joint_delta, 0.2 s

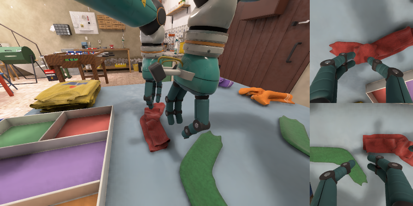R joints 90 61 -87 123 -95 69 -104, 372 -128 81, 4 10 -99, 99 9 5, 28, tips 0 -23 146, 12 22 147, -12 22 147. L joints 101 5 -92 43 -78 74 -154, 532 -102 62, 4 -2 -100, -86 51 -5, 27, tips 0 23 146, 12 -22 147, -12 -22 147. Torso joints 481. Base. Head -14 29. Camera 196 -23 243, 85 -22 -48, -25 -97 0

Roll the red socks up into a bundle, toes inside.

R507509495496508506505499t500500500i500500500m500500500 L509530498545505506588500t500500500i500500500m500500500 B500500500
